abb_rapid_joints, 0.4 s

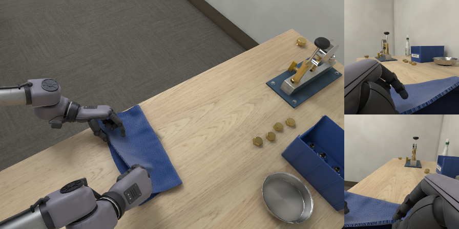R joints -2 -7 88 35 -36 -10, 512 -111 75, 25 56 -79, 97 -8 24, 0, tips 15 39 125, 21 52 126, 5 44 67, -12 42 59, -27 39 54. L joints 7 -6 65 77 -31 -54, 527 36 29, 28 -67 -69, -92 3 -40, 16, tips 15 -25 125, 22 -68 125, 5 -44 74, -11 -40 66, -27 -38 59. Torso joints 708. Base. Camera 404 -369 757, 37 44 -82, 85 -52 10
T_ROB_R: MoveAbsJ [-1.7,-7.0,88.1,34.8,-36.0,-10.0], vmax, fine, tool0;
T_ROB_R: g_MoveTo 0.0;
T_ROB_R: Set_thumb [14.8,39.3,125.1];
T_ROB_R: Set_index [20.8,52.4,126.2];
T_ROB_R: Set_middle [5.0,44.1,66.7];
T_ROB_R: Set_ring [-11.6,41.7,58.8];
T_ROB_R: Set_little [-27.5,39.3,54.2];
T_ROB_L: MoveAbsJ [7.4,-5.9,64.9,77.3,-31.1,-54.4], vmax, fine, tool0;
T_ROB_L: g_MoveTo 15.5;
T_ROB_L: Set_thumb [15.1,-25.2,124.6];
T_ROB_L: Set_index [22.3,-67.8,125.5];
T_ROB_L: Set_middle [5.0,-43.8,74.2];
T_ROB_L: Set_ring [-11.3,-40.1,65.9];
T_ROB_L: Set_little [-27.1,-37.7,59.4];
Set_torso [707.7];
Set_base [0.0,0.0,0.0];

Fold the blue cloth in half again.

T_ROB_R: MoveAbsJ [-1.7,-6.9,88.1,34.9,-36.0,-10.0], vmax, fine, tool0;
T_ROB_R: Set_thumb [15.3,47.0,122.1];
T_ROB_R: Set_index [19.8,43.9,123.0];
T_ROB_R: Set_middle [5.0,44.0,66.3];
T_ROB_R: Set_ring [-11.5,42.0,58.3];
T_ROB_R: Set_little [-27.5,39.3,54.3];
T_ROB_L: MoveAbsJ [8.7,-5.5,63.3,78.5,-31.2,-55.0], vmax, fine, tool0;
T_ROB_L: g_MoveTo 15.9;
T_ROB_L: Set_thumb [15.2,-24.6,124.5];
T_ROB_L: Set_index [22.3,-67.7,125.1];
T_ROB_L: Set_middle [5.0,-43.8,73.5];
T_ROB_L: Set_ring [-11.4,-40.2,65.6];
T_ROB_L: Set_little [-27.1,-37.7,59.5];
Set_base [0.0,0.1,0.0];
